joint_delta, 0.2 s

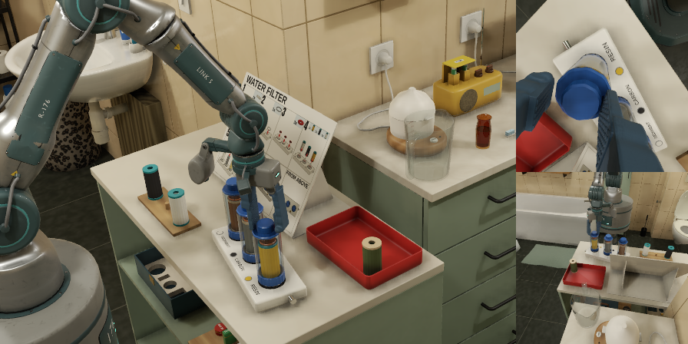R joints -17 30 116 0 33 -38, 490 143 962, 0 0 -100, -83 56 0, 48. Torso joints 245. Base. Camera 394 -1164 1838, 7 86 -50, 99 -14 -10

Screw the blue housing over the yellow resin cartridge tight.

R502500501501499462460
